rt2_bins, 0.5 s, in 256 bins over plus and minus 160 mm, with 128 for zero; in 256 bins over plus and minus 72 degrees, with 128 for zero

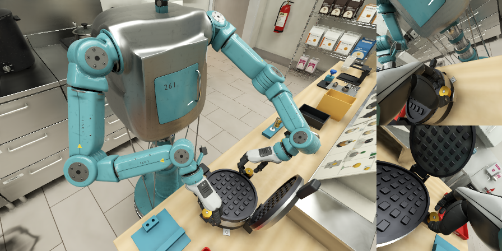R 446 -154 896, 7 -1 -100, 100 -7 7, 31, tips 16 22 124, 22 68 125, 4 70 125. L 444 81 897, -5 -3 -100, 74 67 -6, 31, tips 15 -23 124, 22 -70 125, 4 -69 124. Base. Camera 578 -392 1495, -53 52 -67, 68 73 4

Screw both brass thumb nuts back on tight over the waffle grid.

0 125 128 128 128 129 228 146 127 128 128 127 129 128 128 128 128 129 127 127 128 127 223 149 128 128 128 127 127 128 128 127 128 128 128 128
